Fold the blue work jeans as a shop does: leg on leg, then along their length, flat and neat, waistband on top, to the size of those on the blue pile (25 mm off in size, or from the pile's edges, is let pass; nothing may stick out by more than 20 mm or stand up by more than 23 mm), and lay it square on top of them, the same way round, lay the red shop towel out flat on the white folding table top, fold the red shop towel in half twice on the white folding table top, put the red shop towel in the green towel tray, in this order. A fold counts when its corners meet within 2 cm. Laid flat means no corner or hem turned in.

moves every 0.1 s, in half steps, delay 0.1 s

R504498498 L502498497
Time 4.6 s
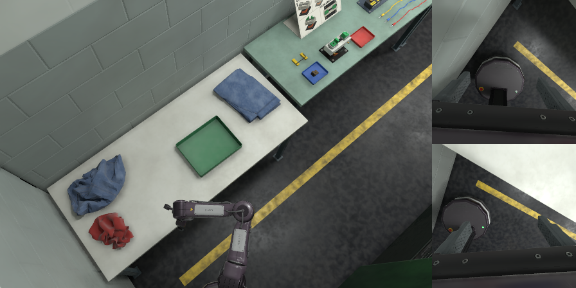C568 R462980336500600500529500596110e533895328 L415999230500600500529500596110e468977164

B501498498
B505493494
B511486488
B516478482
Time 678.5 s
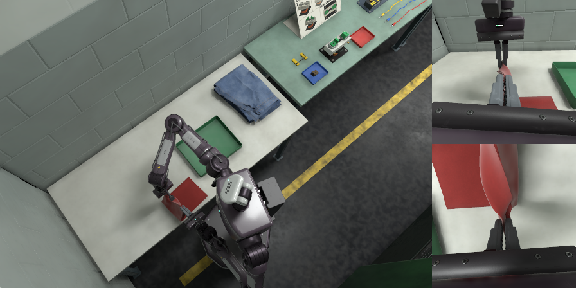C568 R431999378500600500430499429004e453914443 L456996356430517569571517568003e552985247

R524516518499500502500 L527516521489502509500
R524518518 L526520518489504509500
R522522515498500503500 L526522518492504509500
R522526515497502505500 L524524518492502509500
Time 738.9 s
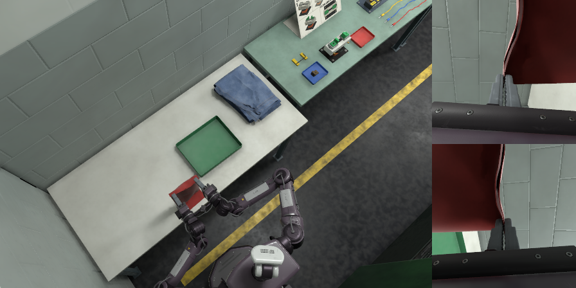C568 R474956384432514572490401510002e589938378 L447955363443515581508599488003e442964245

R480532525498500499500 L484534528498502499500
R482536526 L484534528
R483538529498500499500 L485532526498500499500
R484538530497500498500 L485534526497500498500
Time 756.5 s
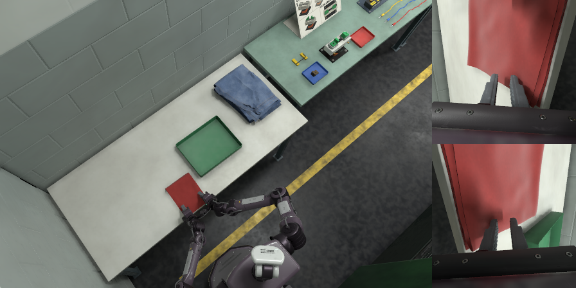C568 R479999384446564555459423549019e590970361 L454999363457564564539577450020e463984243

R513504485 L512506482
R515504486 L513506480
R515504486 L512506482
R513504487 L511508483
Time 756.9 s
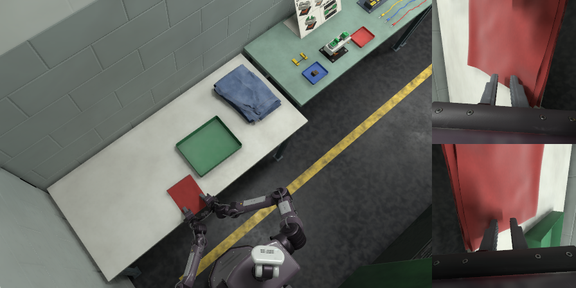C568 R482999381446564555459423549019e592970361 L457999360457564564540577450020e463984240

R510504490
hold
hold
hold
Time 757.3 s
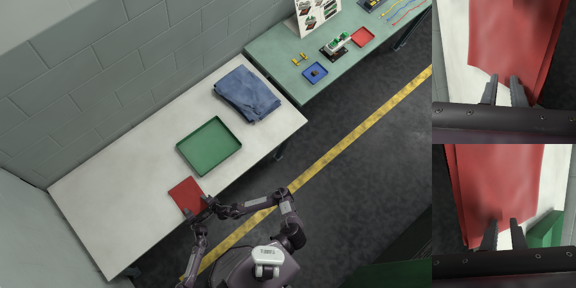C568 R483999379446564555459423549019e593970361 L458999359457564564539577450019e463984240

hold
hold
L503508492
R502504497 L506508492
R503502495 L506508492
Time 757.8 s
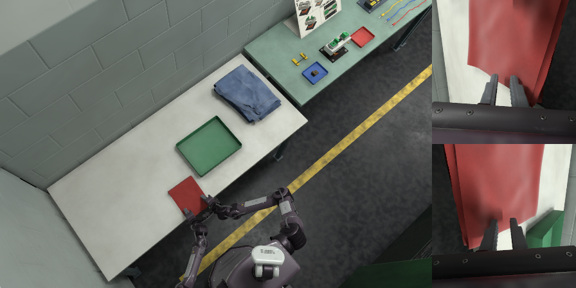C568 R483999379446564555459423549019e593970361 L458999358457564564539577450019e463984240

L506508492
hold
R502504497
L503508495
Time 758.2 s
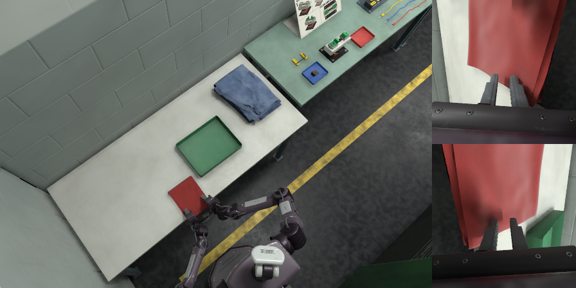C568 R483999379446564555459423549019e593970361 L458999358457564564539577450019e463984239

hold
R504502498500500500505 L503506495498500499505
R505496496502500501500 L502498494500500500500
R505488496503500502500 L503490492503500502500
R506480495505500503500 L504484491505500503500
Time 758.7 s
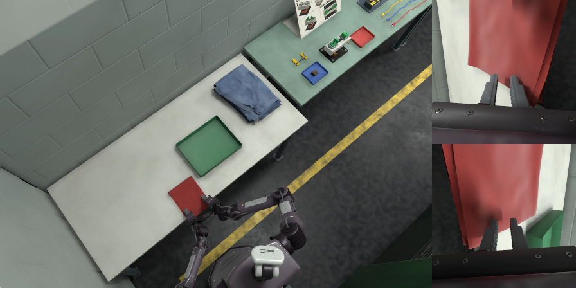C568 R483999378446563556459422548024e593969361 L459999357456563564539578451020e463984239

R510478492507500504512 L506482487507500504516
R516482484510500510500 L512484482512500508500
R518486476515500513500 L517486478515500513500
R524488472519500515500e481500499 L521488473517500514500
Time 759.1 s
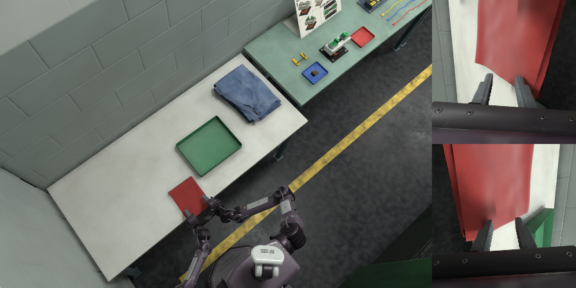C568 R486999376442556559463418543036e594968362 L460999354453556568535583456036e462983237

R526490469519500515500 L523490470519500515500
R524494468519500515500 L523494470519500515500e512508501
R521502469519502515510 L521498473519500515510
R520508475519502515500 L517506475519500515500
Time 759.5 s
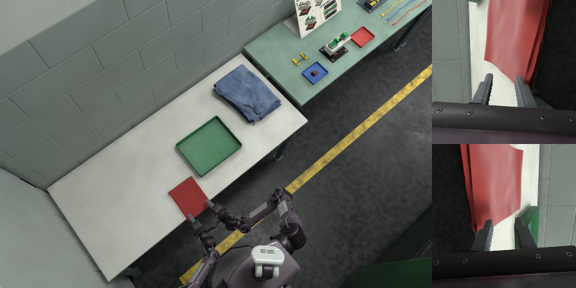C568 R491999370437541566473409531036e591970361 L465999348448541575525591468036e463984236

R517514478519500515500 L516514477519498515500
R515520481520500516500e491546446 L514520483518498517500
R513522485520500516512e498550436 L511522488519500515512
R510526490515500510500e499540444 L506524492514500512500
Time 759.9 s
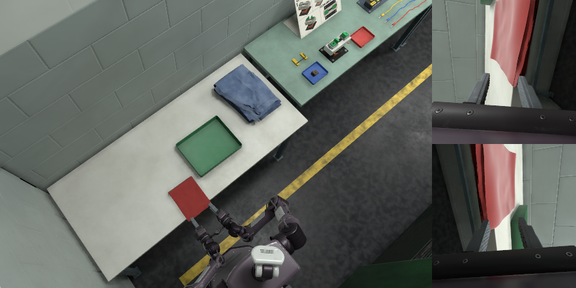C568 R495999365433523571485403517048e587978352 L468999344444523580514597481048e470988237

R503528495510500507500e498532453 L501528496509500508500
R496526502507500507500 L497528501508500506500
R494522505507500504500e489520463 L496524507507500504500
R493514510 L493516510
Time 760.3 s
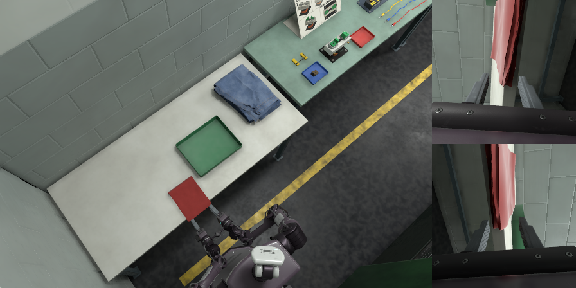C568 R495999365432513572491401509048e586986341 L468999344443513581508599489048e478991240

R494510513 L490510510
R489504512 L489504512
R488502511 L488498511
R488502514 L489498512
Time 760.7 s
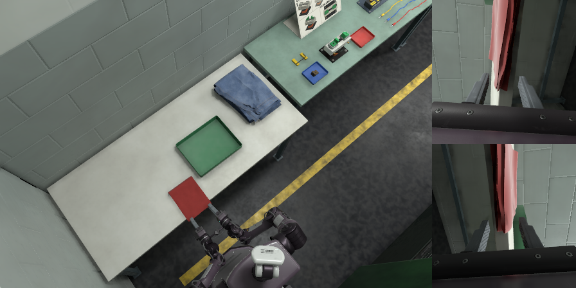C568 R493999368432512572491401509048e585987338 L466999347443512581507599490048e481991243

R490500515 L492498512
R490500515 L491498513
R491500513 L491498513
R494498508
